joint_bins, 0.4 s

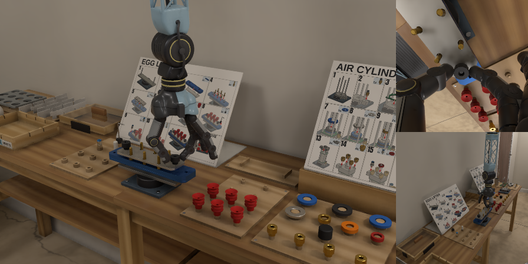R joints 8 71 -1 106 20 3 8, 604 -90 898, -1 0 -100, 80 -60 0, 24, tips 0 -26 176, 30 95 176, 0 22 178, -30 95 176. Torso joints 874. Base. Camera -280 -721 1381, 79 50 -36, 53 -85 -1

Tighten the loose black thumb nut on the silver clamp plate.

128 128 128 128 128 128 128 55 128 125 128 128 140 121 128 130 128 128 140 121 128 128 128 128
